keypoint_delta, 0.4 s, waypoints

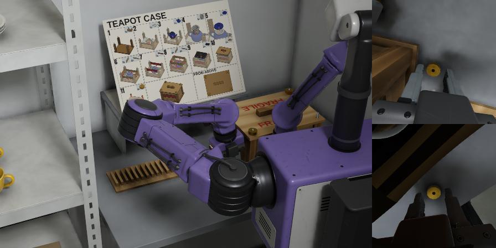R 286 1095 1426, 0 100 0, 99 0 -10, 38. L 139 1101 1460, 14 99 6, -90 16 -40, 38. Base. Camera 1133, 0 54 84, 100 -1 0

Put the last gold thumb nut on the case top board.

R502523501500499500500499501 L503515500534495517466506487
